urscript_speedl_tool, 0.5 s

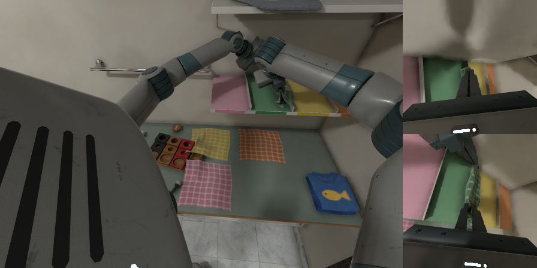R 298 393 647, 44 72 53, 88 -48 -8, 12. L 311 397 837, 77 55 31, 59 -80 -5, 2. Base. Camera 834, -2 71 71, 100 3 0

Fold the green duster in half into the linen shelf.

speedl(in_tool([-0.005, -0.055, 0.010, -0.04, 0.00, -0.03]), a=5) # right
rq_move(242) # right
speedl(in_tool([0.005, -0.056, -0.011, 0.10, 0.00, 0.04]), a=5) # left
rq_move(254) # left
set_base([0.000, 0.000, 0.000])
